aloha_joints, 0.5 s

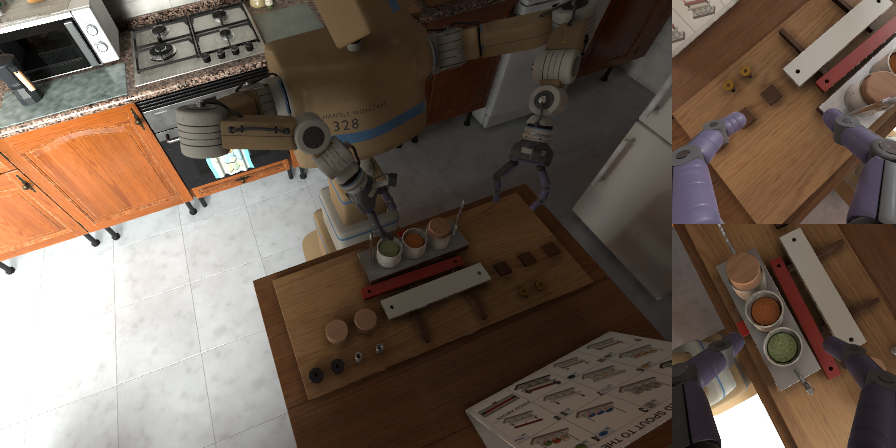R joints 125 29 -107 117 -48 9 -145, 404 -68 215, 27 46 -85, 87 -50 0, 71, tips 0 -44 146, 0 43 146. L joints 124 55 -111 116 -53 5 -155, 465 240 206, 45 -38 -81, -64 -76 0, 70, tips 0 44 146, 0 -43 146. Torso joints 525. Base. Camera 868 -324 963, -55 14 -82, 35 94 -7
[2.160, 0.962, -1.941, 2.026, -0.933, 0.090, -2.702, 0.55, 0.000, 0.044, 0.146, 0.000, -0.043, 0.146, 2.176, 0.511, -1.873, 2.042, -0.830, 0.157, -2.527, 0.56, 0.000, -0.044, 0.146, 0.000, 0.043, 0.146, 0.525, 0.000, 0.000, 0.000]

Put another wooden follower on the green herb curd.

[2.160, 0.961, -1.941, 2.026, -0.934, 0.090, -2.701, 0.55, 0.000, 0.044, 0.146, 0.000, -0.043, 0.146, 2.184, 0.545, -1.878, 2.037, -0.840, 0.184, -2.559, 0.57, 0.000, -0.045, 0.146, 0.000, 0.044, 0.146, 0.525, 0.000, 0.000, 0.000]
